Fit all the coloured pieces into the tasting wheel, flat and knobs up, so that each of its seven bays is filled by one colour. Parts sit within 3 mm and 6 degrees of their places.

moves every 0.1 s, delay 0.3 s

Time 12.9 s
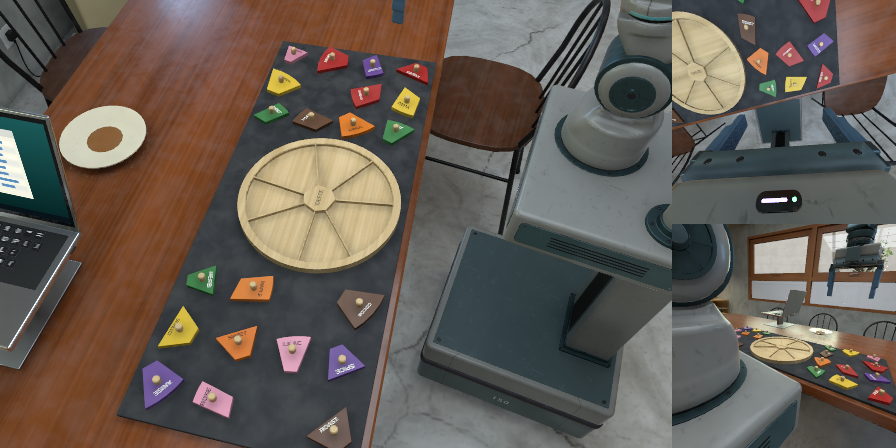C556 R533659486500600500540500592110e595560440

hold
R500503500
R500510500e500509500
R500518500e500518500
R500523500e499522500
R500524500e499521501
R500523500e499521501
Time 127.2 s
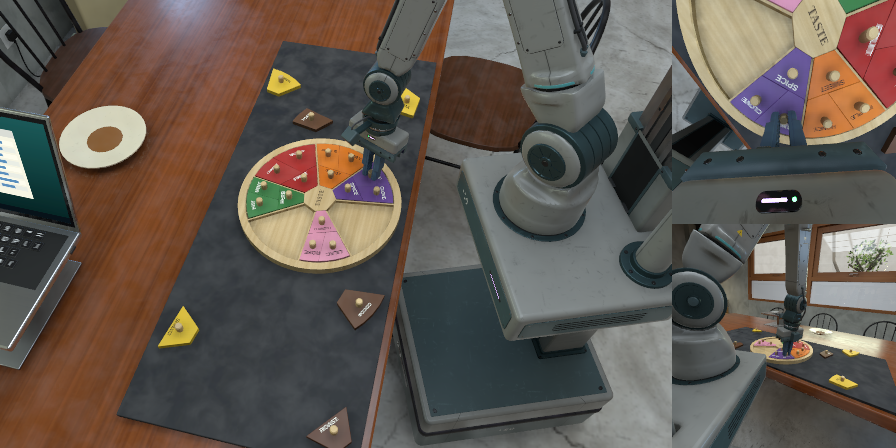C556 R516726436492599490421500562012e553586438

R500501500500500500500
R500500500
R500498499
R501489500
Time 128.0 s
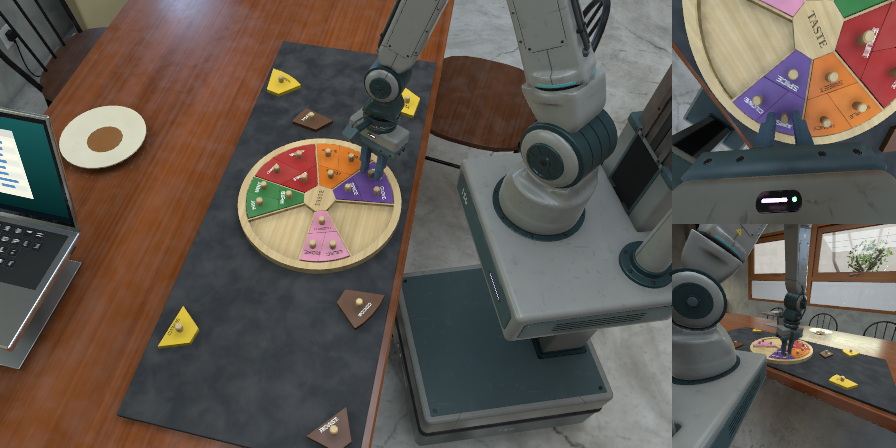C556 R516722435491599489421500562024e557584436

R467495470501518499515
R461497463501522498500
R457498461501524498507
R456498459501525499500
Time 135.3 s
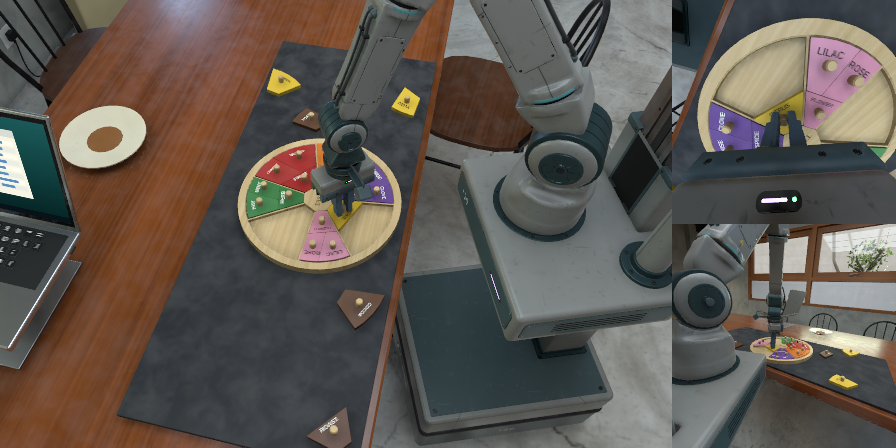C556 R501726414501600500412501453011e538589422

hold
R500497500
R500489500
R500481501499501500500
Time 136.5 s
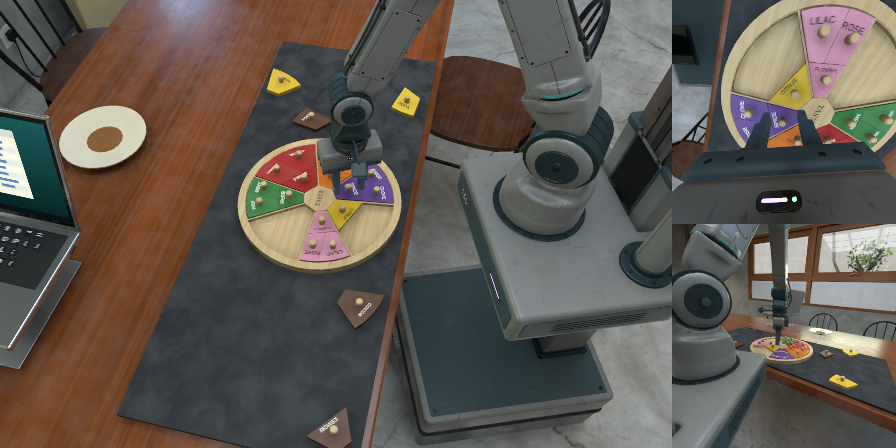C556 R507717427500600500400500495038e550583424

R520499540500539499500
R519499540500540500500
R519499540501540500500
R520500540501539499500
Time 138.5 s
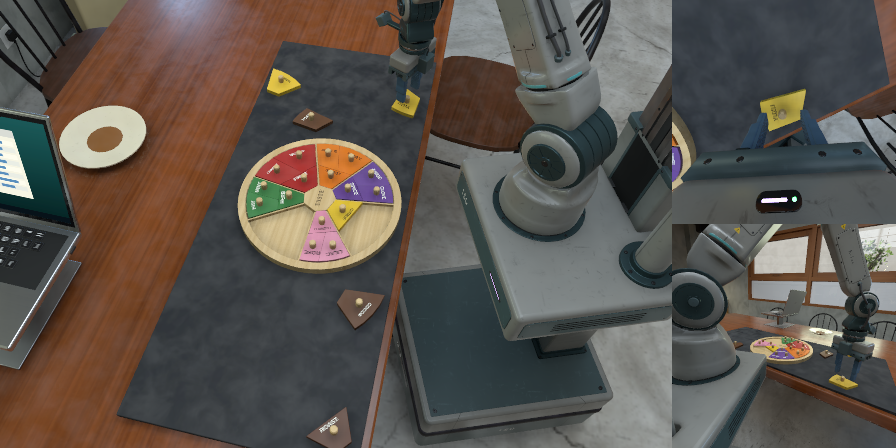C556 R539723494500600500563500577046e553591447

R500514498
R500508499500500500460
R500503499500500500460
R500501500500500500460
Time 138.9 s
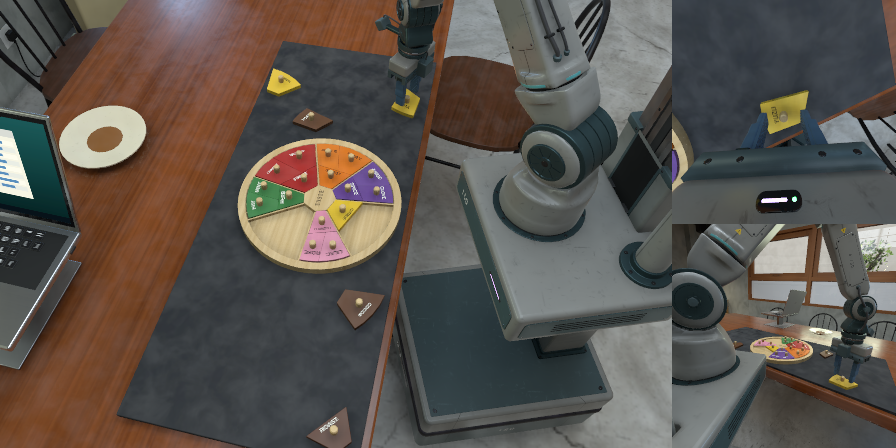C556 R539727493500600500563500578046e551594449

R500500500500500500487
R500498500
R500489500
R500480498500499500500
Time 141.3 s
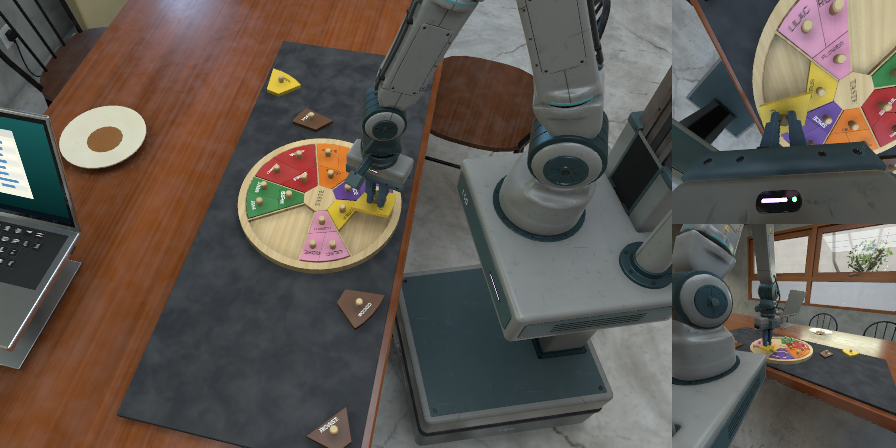C556 R517718412500600500410500543012e552580411

hold
hold
R499507501496500495500
R498513501493500491500
R498514501494500493500
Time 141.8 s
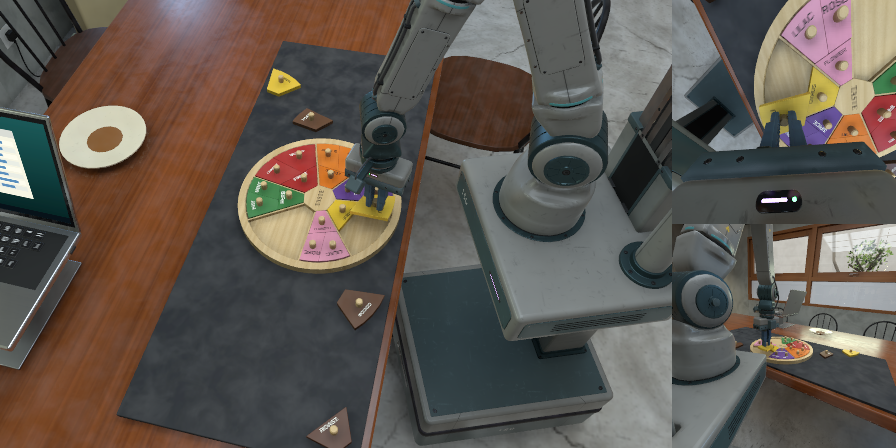C556 R517718411500600500410500543012e552580411

R500511500
R498506501
R496504503501500501500
R499505503504500505500
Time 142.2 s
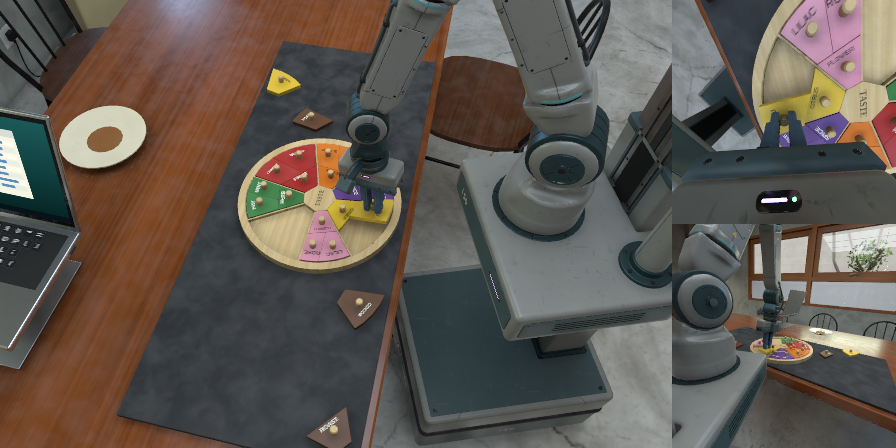C556 R517724412509599493410511543012e544584418

R502506502507500509500
R501504501505500507500
R501501501502500502514
R501500501500500500512
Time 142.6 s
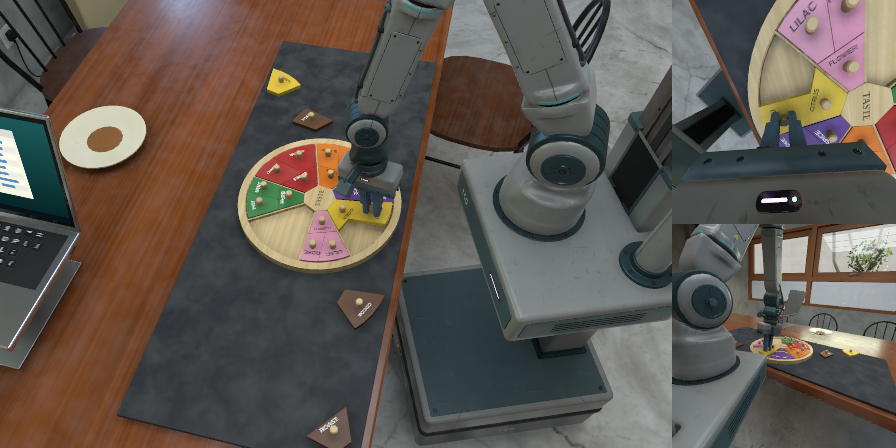C556 R516726412504600497410505543012e543585414

hold
R500500500
R500498500
R500489500
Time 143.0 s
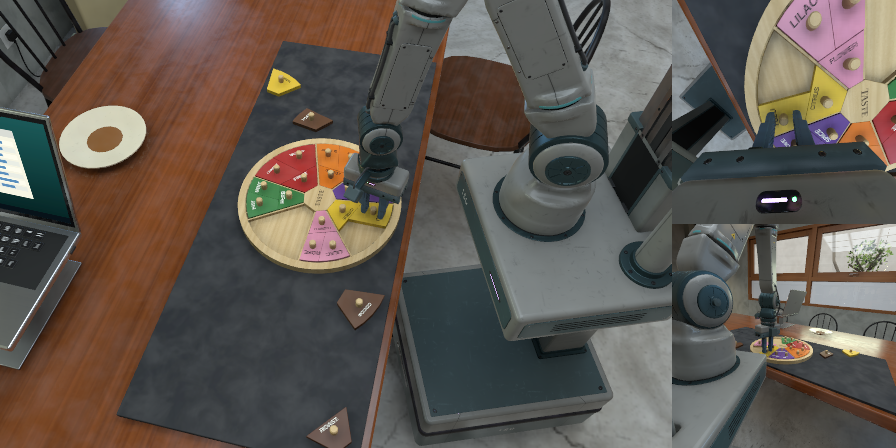C556 R516726413500600500410500543024e543584412

R500481501
R496482509500501500500
R490488518500502500508
R484492530500504500500
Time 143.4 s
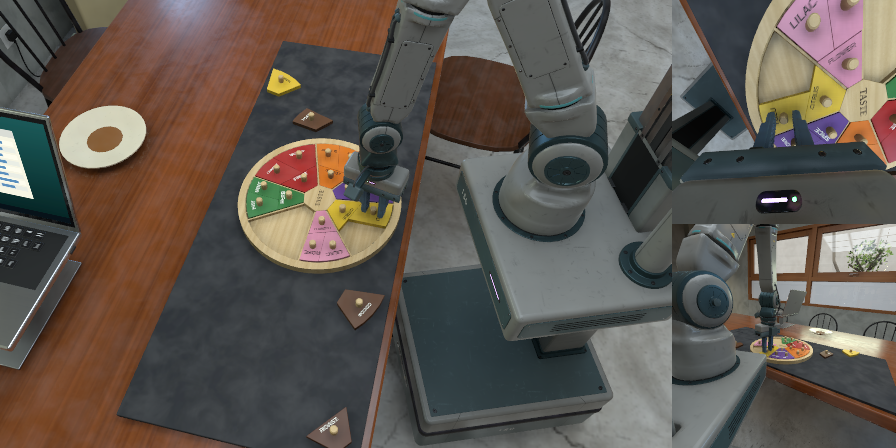C556 R516722413500600500410500543024e548582412

R479494541500506500507
R475496550500507500500
R472498554500508500507
R472499556501508500500
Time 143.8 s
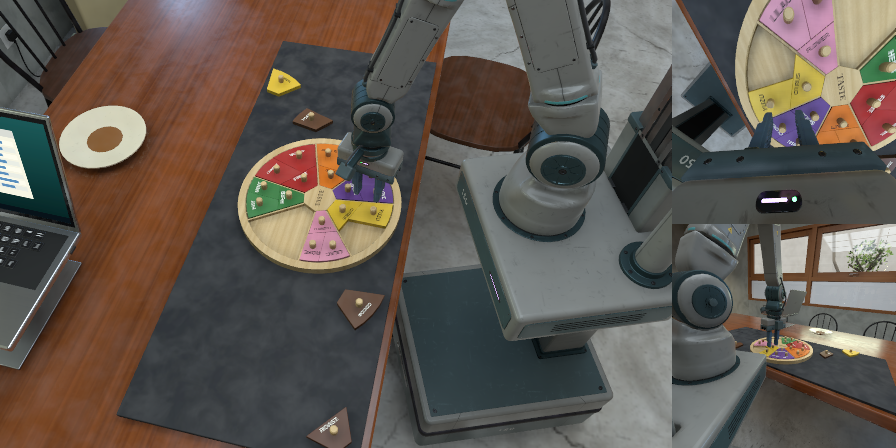C556 R511718422500600500412500547039e550582418

R472499556501508500500
R472499556500508500500e485517523
R471499556500508501500
R471500556501508501500
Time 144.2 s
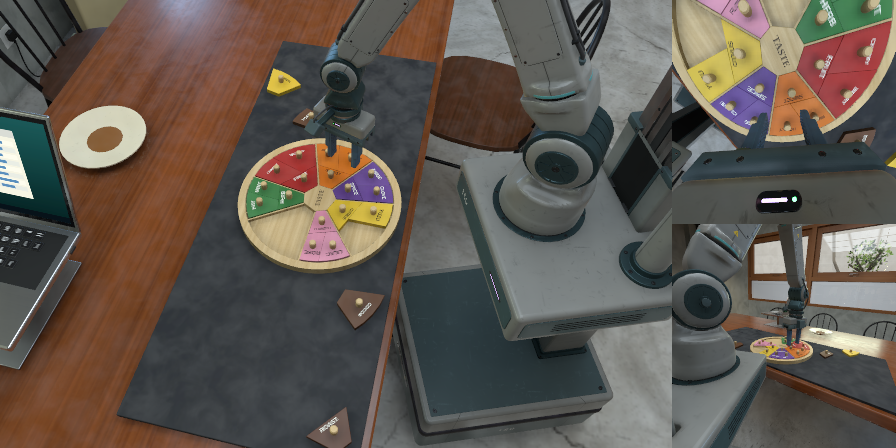C556 R499717446500600500418500557046e545587430

R472501556501508500500
R472502556500508500500
R472503556500508500500
R472503556501508501500
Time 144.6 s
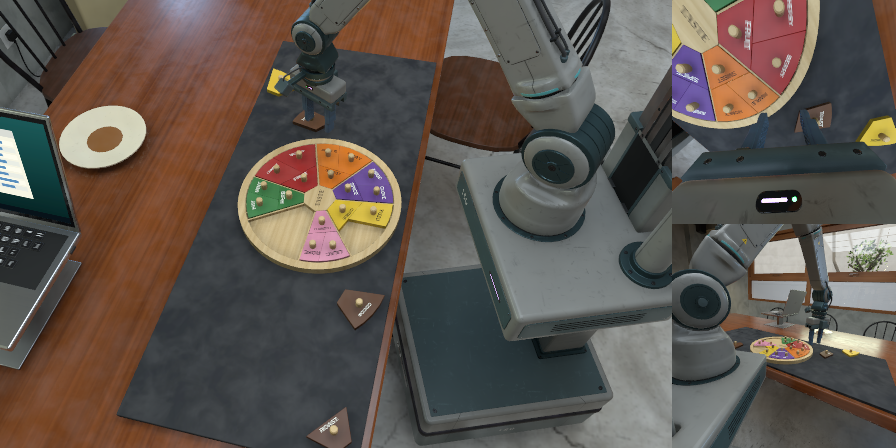C556 R486716470500600500425500567046e538597441

R472503555501507501500
R475505549500507501500
R479508541500506500500
R485511529501504500500
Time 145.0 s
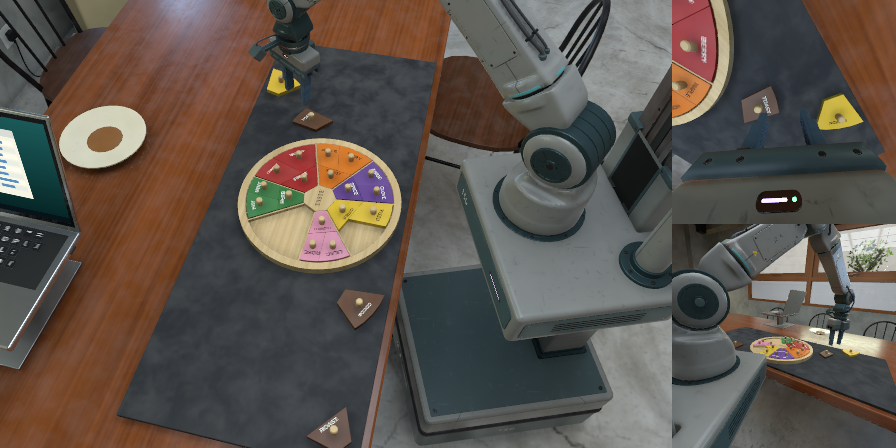C556 R474717495500600500434500575046e530612452

R490513518501503501500
R495508509
hold
hold
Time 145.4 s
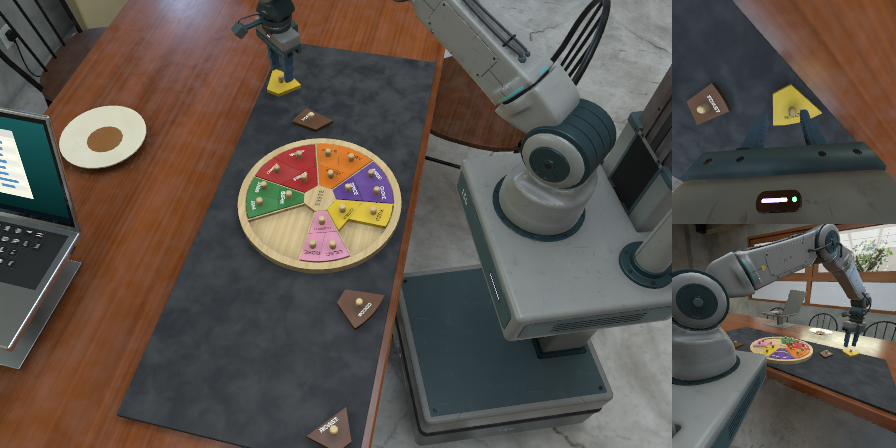C556 R465722511500600500440501580046e526627460

hold
R501508499
R501515498
R501514499
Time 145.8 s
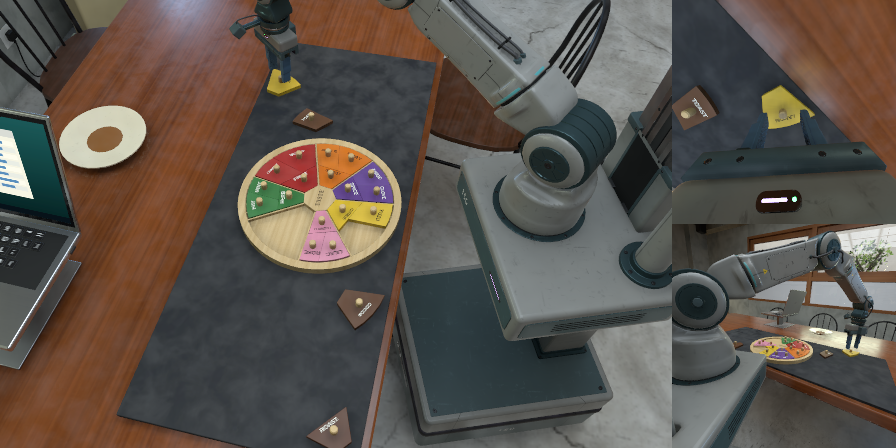C556 R465722512500600500441500580046e525628460

R500507500500500500460
R500502500500500500460
R500500500500500500463
hold
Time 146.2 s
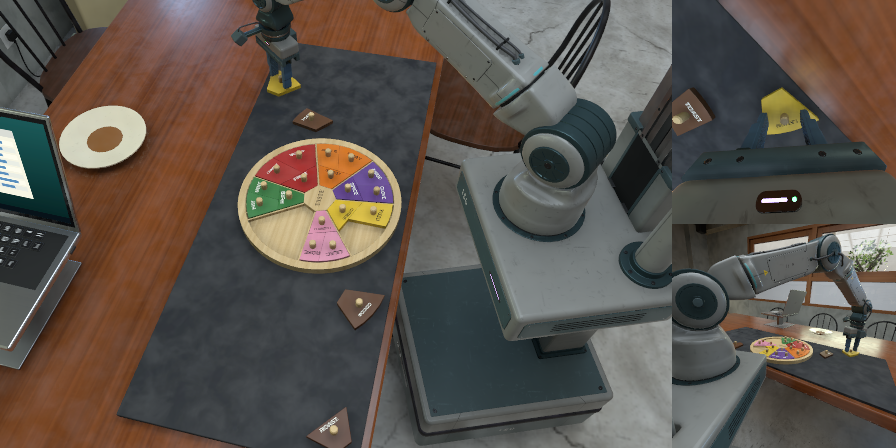C556 R465727512500600500441500580046e525630461

R500498500
R500489500
R500480499
R503477491500503500500
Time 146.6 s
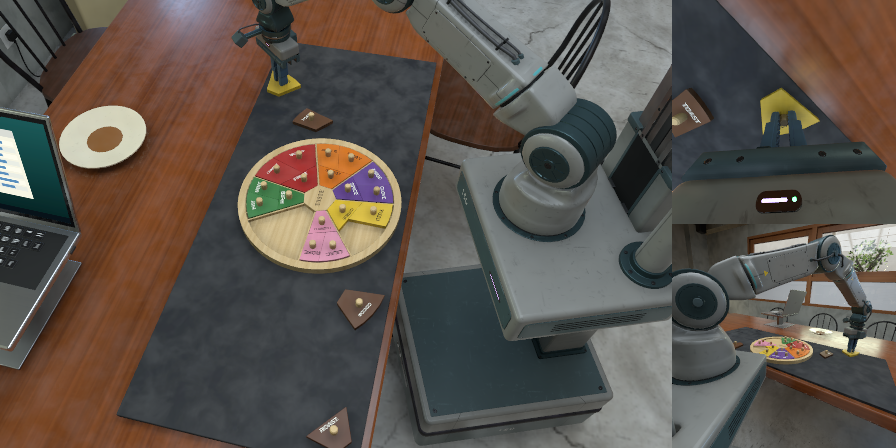C556 R465727512500600500441500580012e525630461

R507480482500508500500
R512483470500513500500
R516487459500517499500
R519492450500521499500
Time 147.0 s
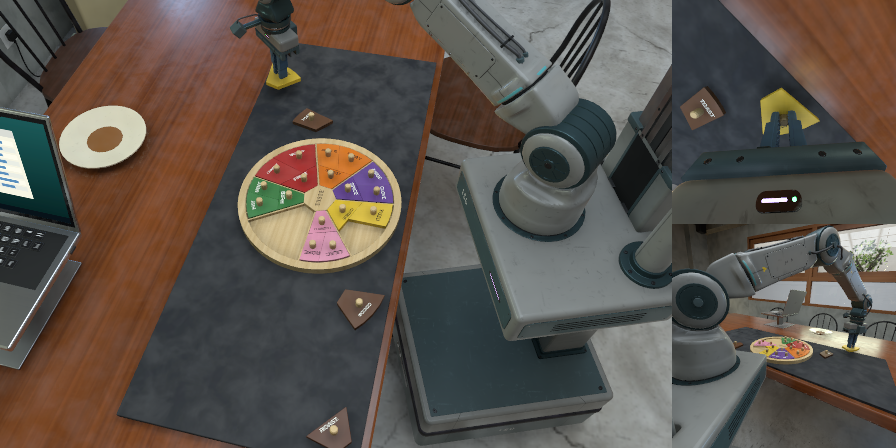C556 R467718506499600500447500585012e527621457

R521496445500523499500
R522497443499524500500
R522497444499524500500
R523498444499524499500
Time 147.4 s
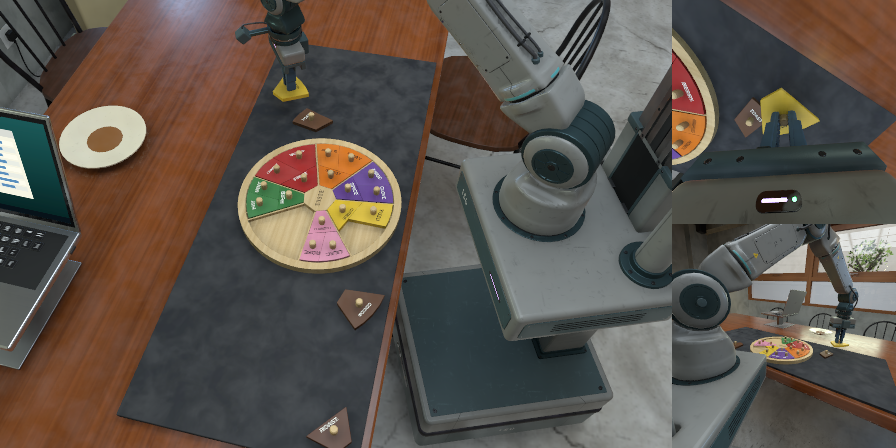C556 R475715487500600501473499596012e530605443

R522499444500524499500
R522499444500524499500
R522499444499524500500
R522500444499524500500
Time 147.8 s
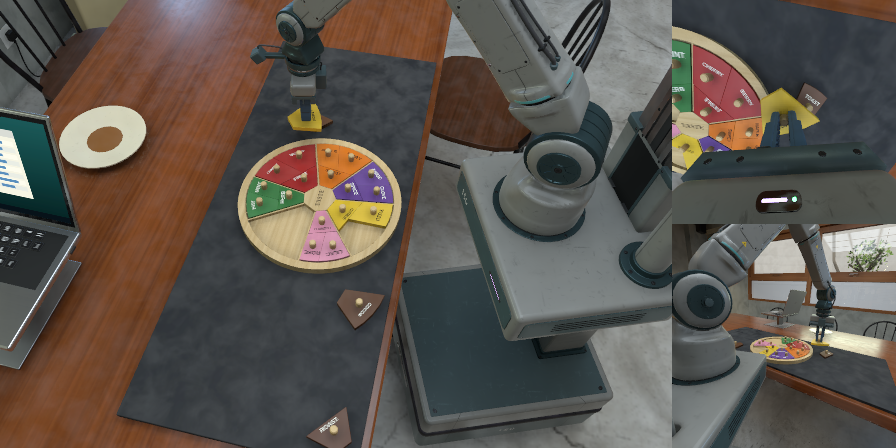C556 R485715463500600500509500600012e535593427

R522500443500524499500
R522501443500524499500
R522501444500524500500
R522502445500524500500
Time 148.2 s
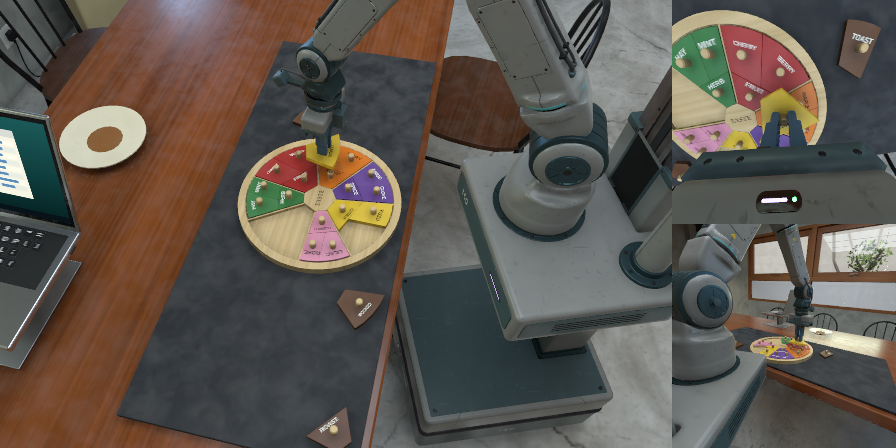C556 R495715438500600500544500590012e540586412

R522502445499524500500
R519503450499521500500
R516504459500518500500
R512505470500513500500
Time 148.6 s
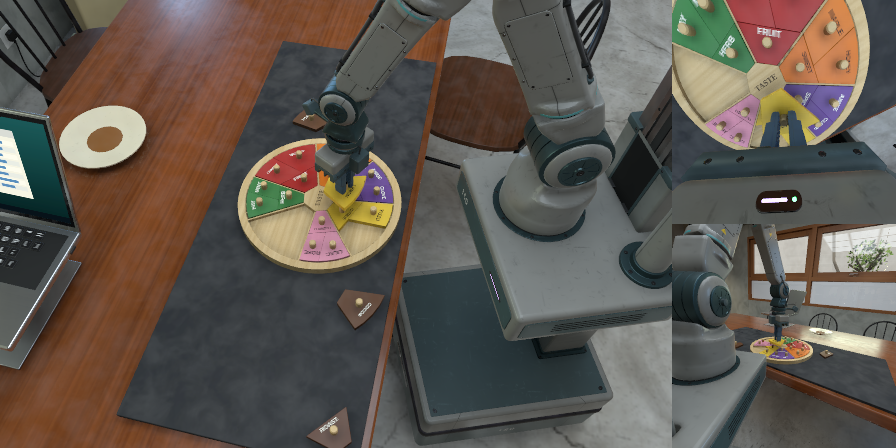C556 R504716414500600500574500568012e547582398

R508506481499508500500
R504504491499504499500
hold
R499500500500500500500
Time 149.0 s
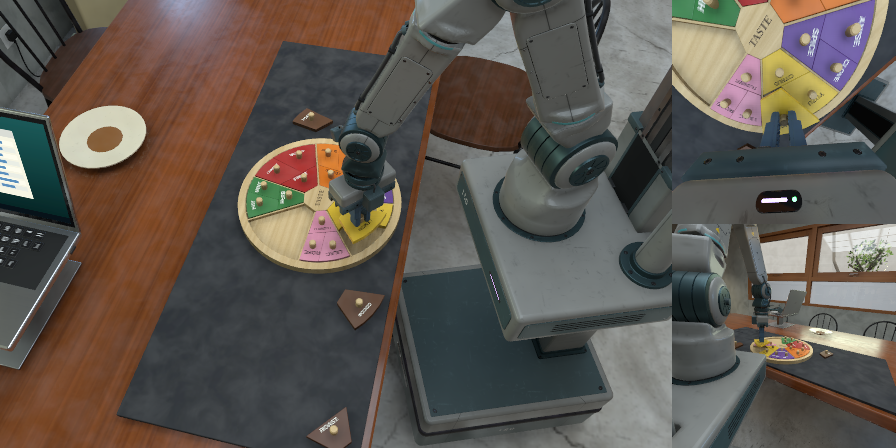C556 R510718400500600500586500551012e549581390

hold
hold
R499506501497500495500
R498512501493500491500
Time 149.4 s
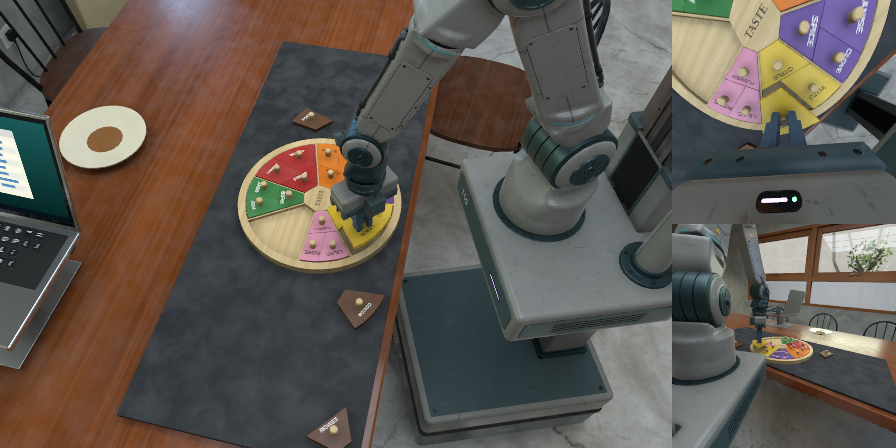C556 R510718399500600500586500550012e549582390

R498514501494500493500
R500511501
R499506502
R496504504501500501500
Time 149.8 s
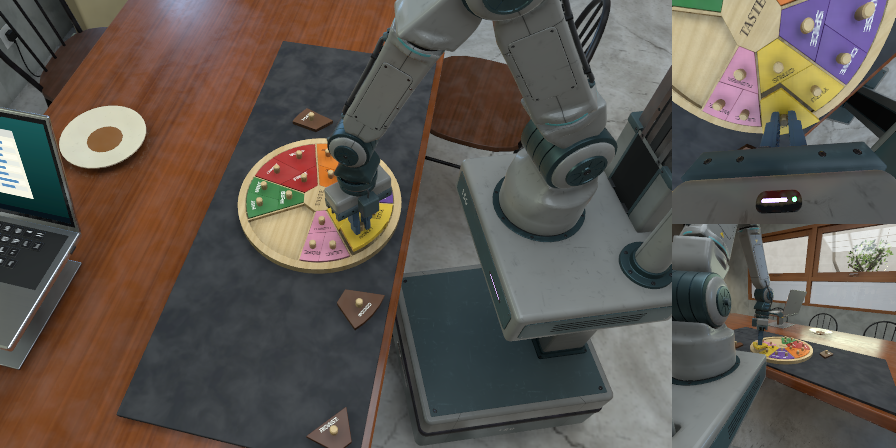C556 R510722400509599493586495550012e541585393

R497505503504500505500
R500506501507500509500
R500505501505500507500
R500502501502500503500
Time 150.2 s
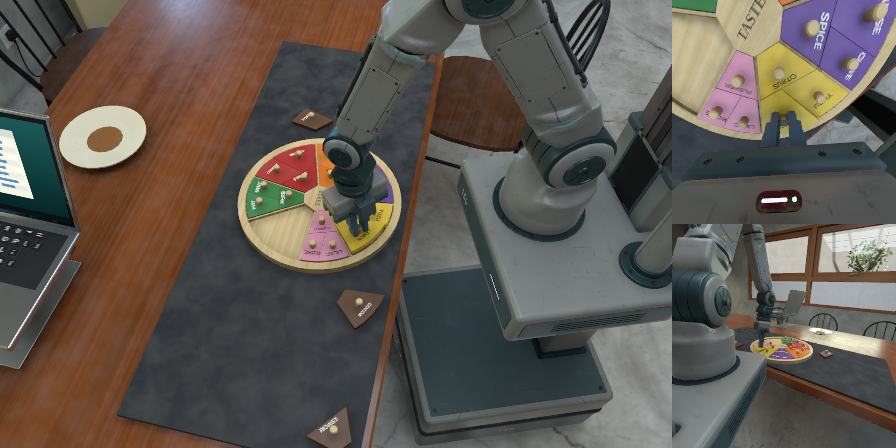C556 R509725400507600495586497550012e539587393

hold
hold
R500500501500500500515
R500500501500500500513
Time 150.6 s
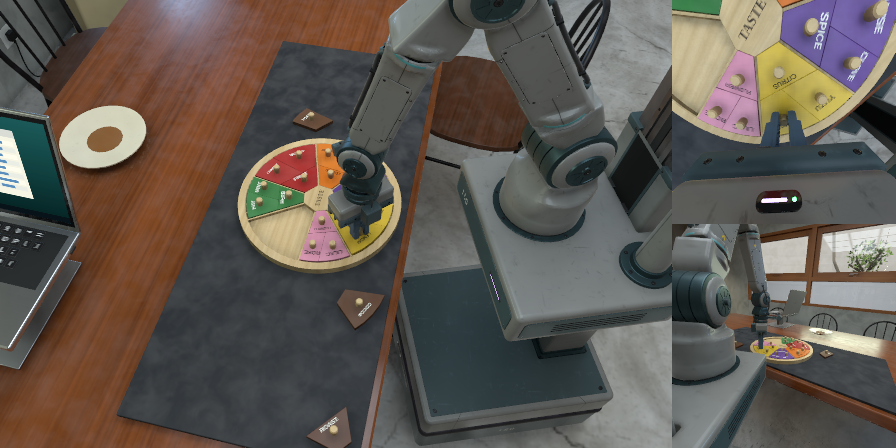C556 R509726400500600500586500550012e540586391

hold
hold
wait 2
R500498500
R500489500
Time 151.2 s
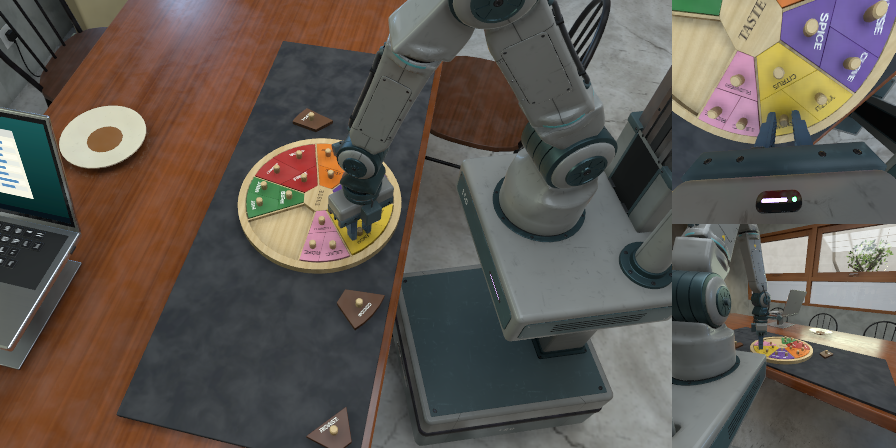C556 R509726401500600500587500550025e540586391

R500481498
R499482491500499500500
R497488481500498500507
R495492468500496500500
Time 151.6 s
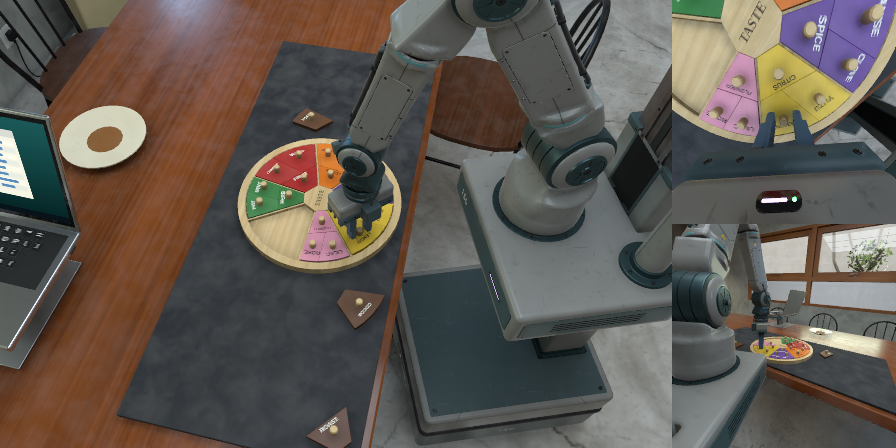C556 R509722400500600500586500550025e545584390

R494494457500495500513
R492495447500494500500
R492497442500493500507
R492498440500492500500
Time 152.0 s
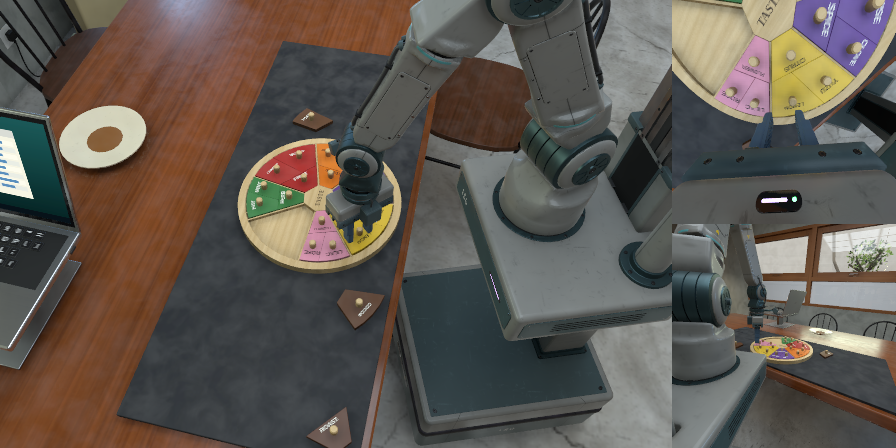C556 R508718390500600500584500554039e550582383

R492499440500493500500
R492500441499493500500
R492500441499493500500
R492501440499493500500
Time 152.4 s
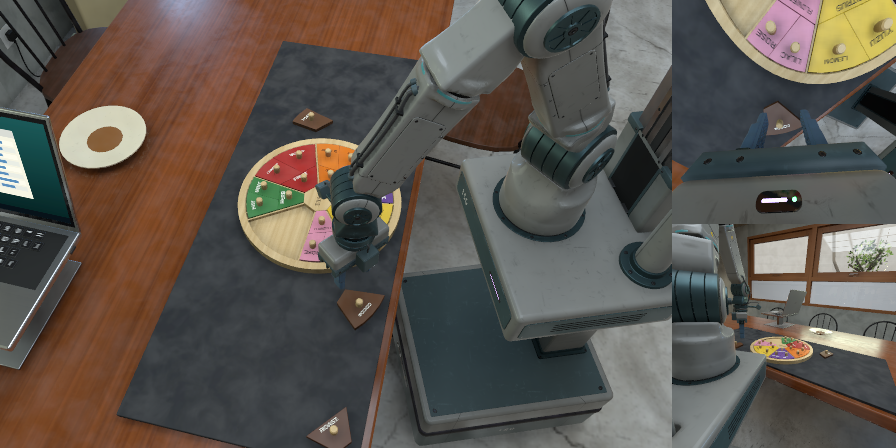C556 R504717365500600501578500563046e552585371

R492502440500492500500
R492502441500492500500
R492503442499493500500
R493506448499494500500
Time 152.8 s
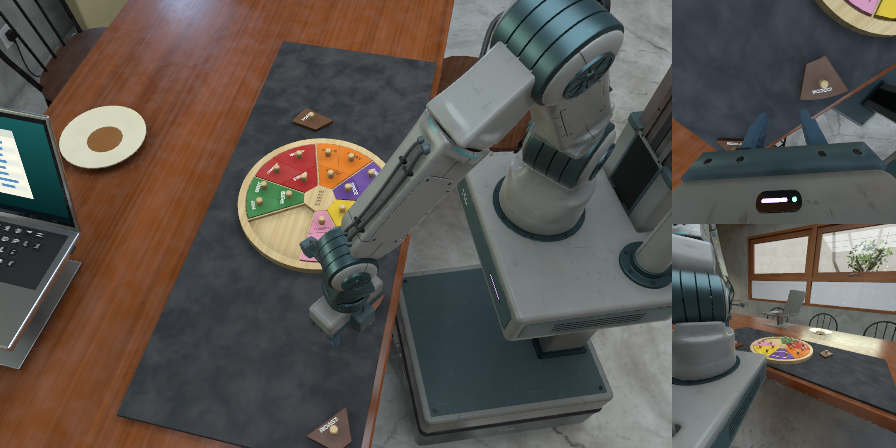C556 R501717339500600500571500570046e552591358

R494508456500495500500
R496511469500496500500
R497513480499497500500
R498508491
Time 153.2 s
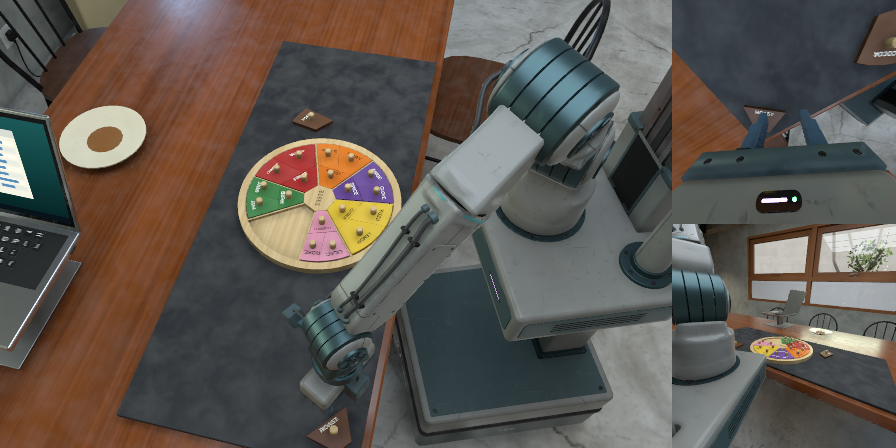C556 R498719315500600501563499577046e550600347

hold
hold
R500500500
R500502500
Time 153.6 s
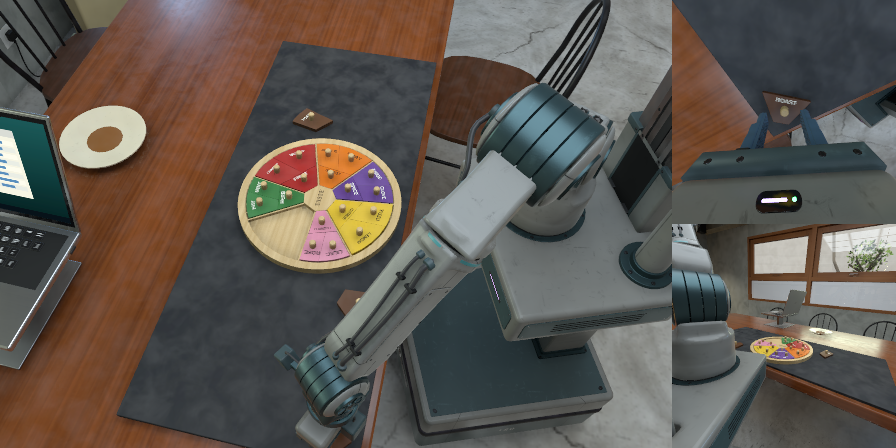C556 R496723307501600500561499579046e548604344

R499509502
R498515504
R499513503
R500508501500500500460
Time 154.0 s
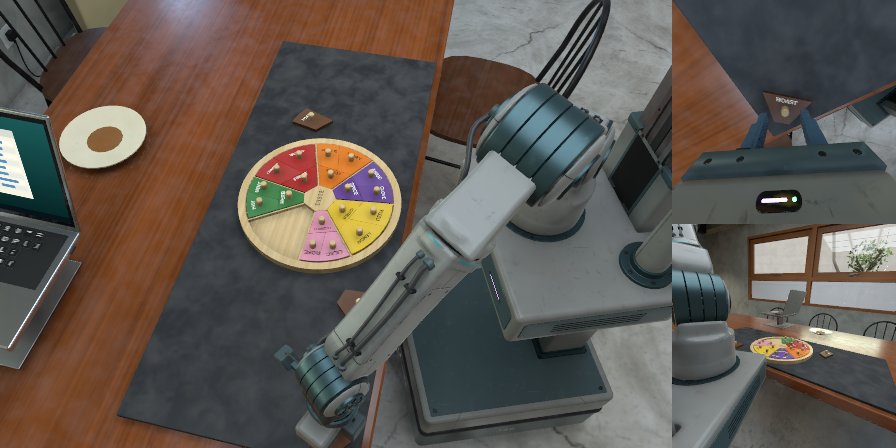C556 R497723307500600500561500579046e548605343

R500503500500500501460
R500501500500500500460
hold
R500498501
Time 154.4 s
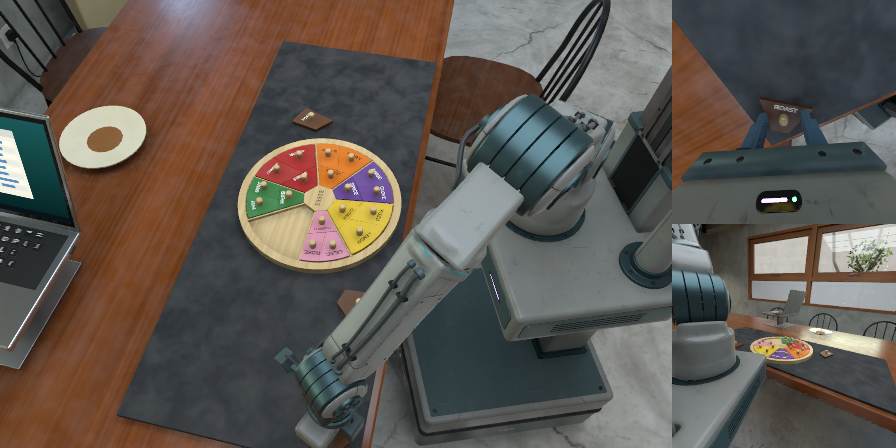C556 R496728308500600500561500579026e546607342

R500489501
R499480502
R498476508500496500500
R497478518500491500500
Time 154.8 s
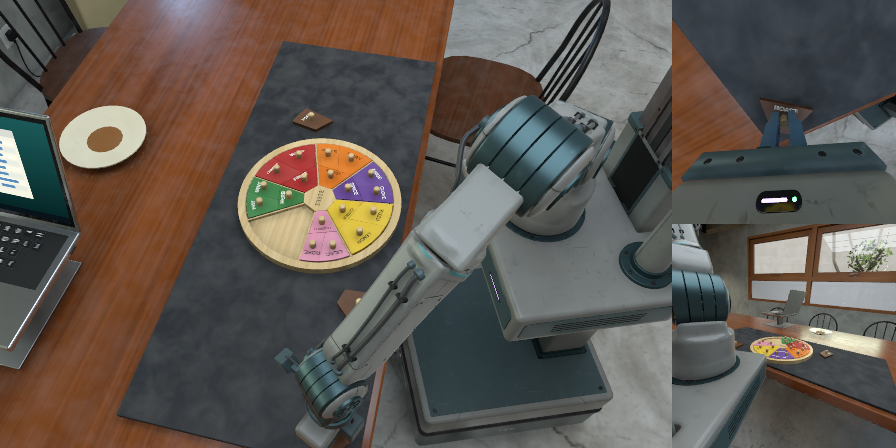C556 R496726308500600500561500579012e547606343

R495483531500485500500
R493487542500479500500
R491492550500475500500
R491496556500473500500
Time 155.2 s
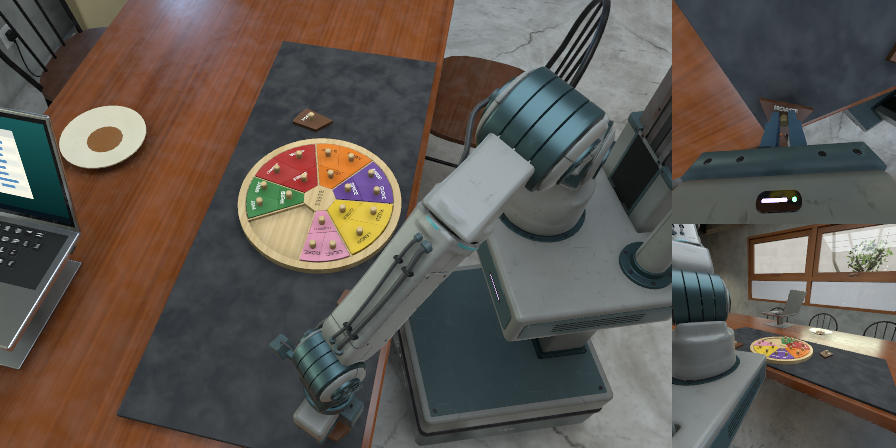C556 R495718314500600500553500585012e548598351

R491498558500472500500
R491498558500471500500
R490498557501471500500
R490499557501471500500
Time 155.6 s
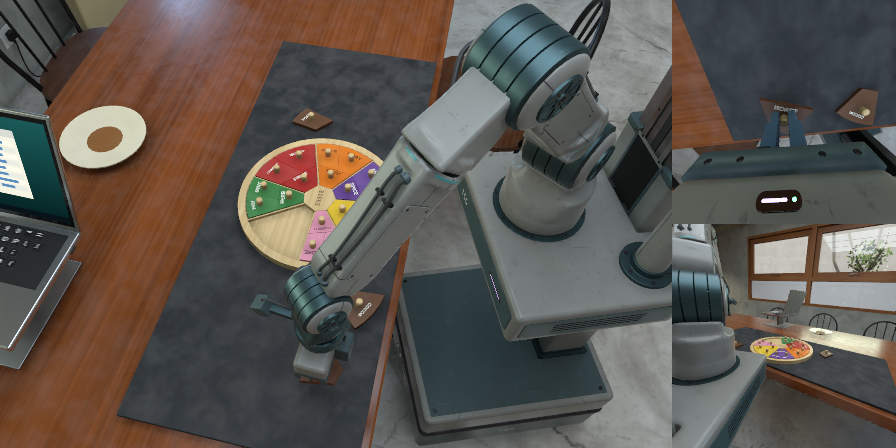C556 R491715336500600500517500599012e543592366

R491500557500471500500
R491500558500472500500
R490501558500472500500e493498532
R490501557501472500500
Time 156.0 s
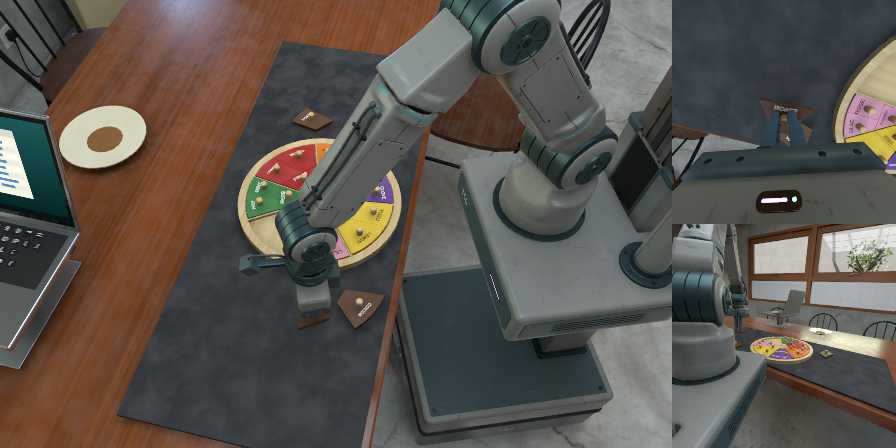C556 R486715364500600500468500595012e539589383

R491502557501471500500
R491502557500472500500
R492503551500475500500
R493505542500479501500
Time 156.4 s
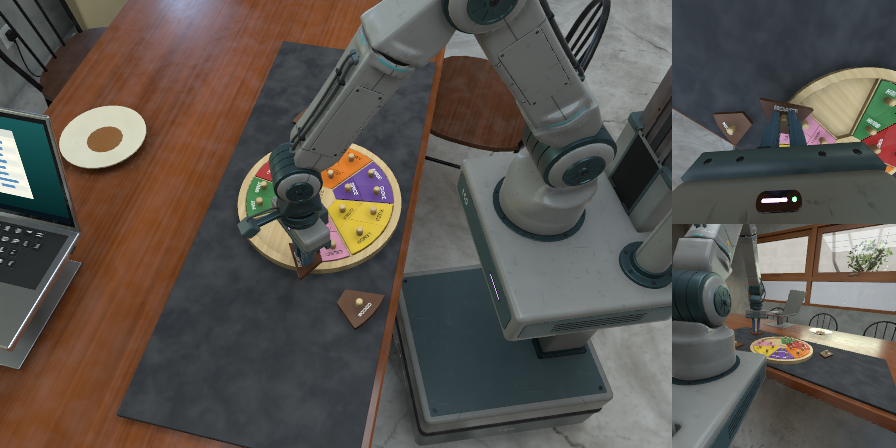C556 R483715386500600500436500577012e536588397

R495506530500484501500
R497506520500490500500
R498504509
R499502502501499500500
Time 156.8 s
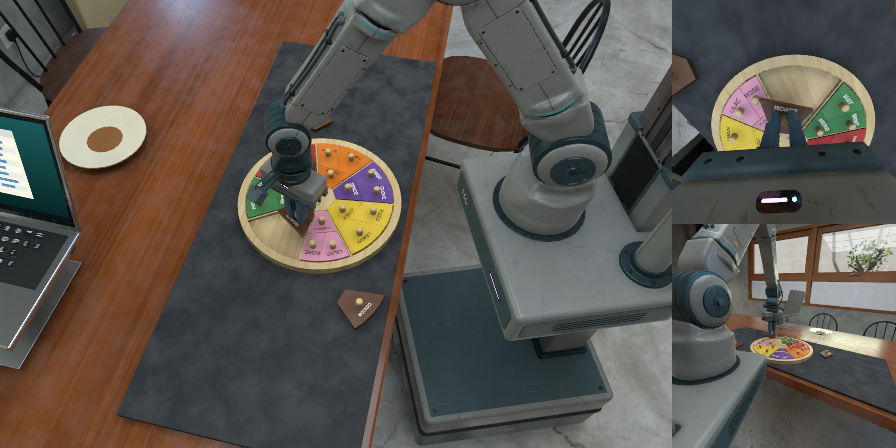C556 R479717407500600500413500550012e534590410

R500500500
hold
R500501500
R501507500499499500500
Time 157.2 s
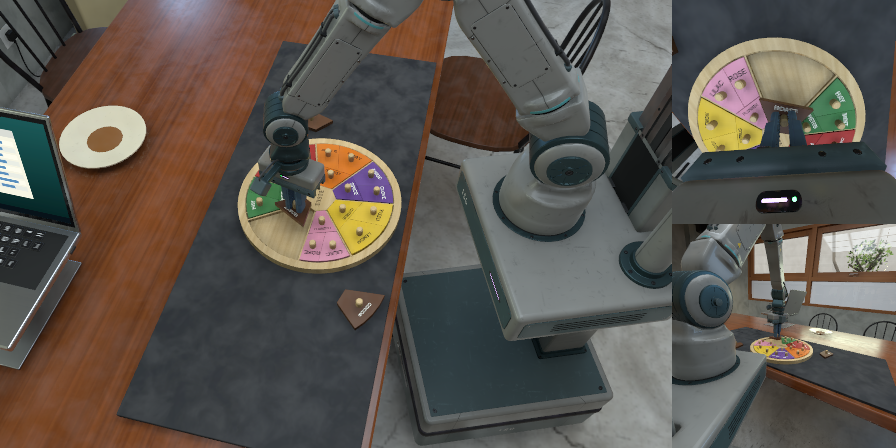C556 R479718411500600501410500544012e533591411

R501513500
R501514500500499500500
R501512500
R502508502
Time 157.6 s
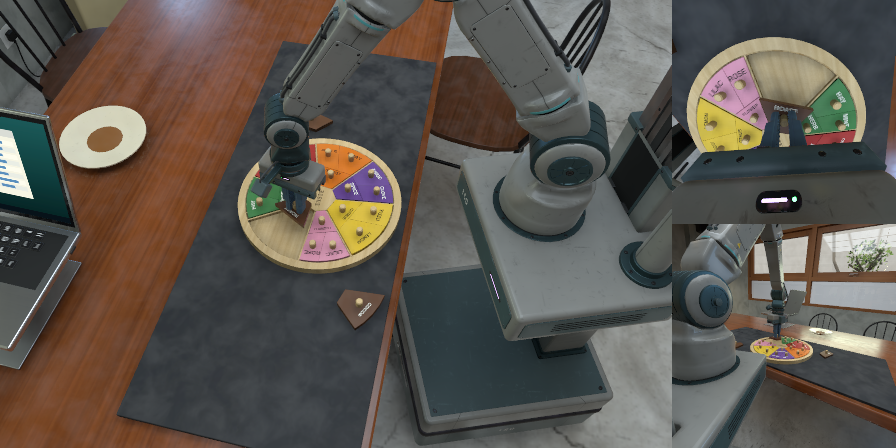C556 R479720411500600500410500543012e531593412

R503505503
R503503503
R501502502
hold
